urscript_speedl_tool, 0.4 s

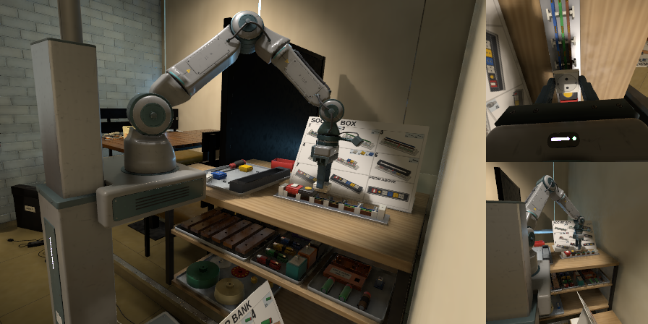R 266 246 845, 0 100 0, -54 0 -84, 48. Base. Camera 323, 1 22 97, 100 -5 0

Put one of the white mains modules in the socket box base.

speedl(in_tool([0.001, -0.003, 0.014, 0.00, 0.00, 0.00]), a=5)
rq_move(167)
set_base([0.000, 0.000, 0.000])
